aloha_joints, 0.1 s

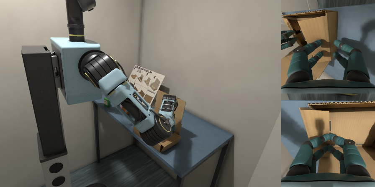R joints 31 36 -51 95 44 -87 -54, 462 -185 870, 7 1 -100, -12 99 0, 0, tips 19 -1 127, 19 7 131, -19 4 131, -19 -5 130. L joints 24 35 -56 102 51 -55 -38, 432 26 877, 21 -54 -82, -1 83 -55, 28, tips 19 22 131, 19 -22 131, -19 -22 131, -19 22 131. Torso joints 811. Base. Camera -121 -760 1457, 51 76 -39, 84 -54 6
[0.427, 0.604, -0.975, 1.787, 0.890, -0.953, -0.663, 0.25, 0.019, 0.022, 0.131, 0.019, -0.022, 0.131, -0.019, -0.022, 0.131, -0.019, 0.022, 0.131, 0.549, 0.630, -0.887, 1.664, 0.768, -1.514, -0.940, 0.00, 0.019, -0.001, 0.127, 0.019, 0.007, 0.131, -0.019, 0.004, 0.131, -0.019, -0.005, 0.130, 0.811, 0.000, 0.000, 0.000]

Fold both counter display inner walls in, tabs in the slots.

[0.442, 0.539, -1.001, 1.740, 0.829, -0.975, -0.623, 0.26, 0.019, 0.022, 0.131, 0.019, -0.023, 0.131, -0.019, -0.022, 0.132, -0.019, 0.021, 0.131, 0.548, 0.630, -0.888, 1.659, 0.767, -1.509, -0.943, 0.00, 0.019, 0.023, 0.110, 0.019, -0.037, 0.090, -0.019, -0.037, 0.091, -0.019, 0.036, 0.092, 0.811, 0.000, 0.000, 0.000]
